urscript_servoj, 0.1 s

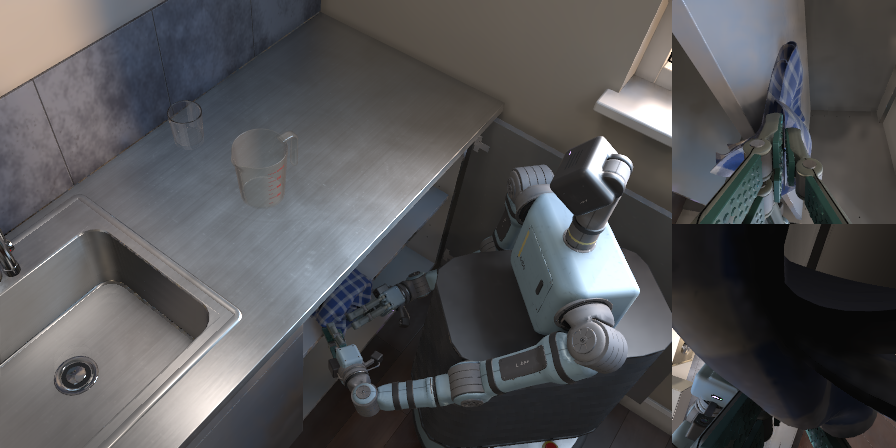R joints -4 3 67 138 -44 -68, 448 -126 513, 87 48 11, 24 -22 -95, 2. L joints 40 -8 33 77 -67 -16, 517 -76 562, 23 -95 -22, 1 -22 97, 2. Torso joints 48. Camera 675 782 2090, -11 -61 -78, -99 13 4
servoj([-0.0684, 0.0598, 1.1664, 2.4052, -0.7739, -1.1815]) # right
rq_move(251) # right
servoj([0.6916, -0.1376, 0.5761, 1.3382, -1.1725, -0.2775]) # left
rq_move(252) # left
set_torso([0.048])

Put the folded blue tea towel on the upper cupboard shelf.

servoj([-0.0691, 0.0598, 1.1680, 2.4042, -0.7724, -1.1814]) # right
rq_move(254) # right
servoj([0.7204, -0.1286, 0.5157, 1.3425, -1.1724, -0.2666]) # left
rq_move(255) # left
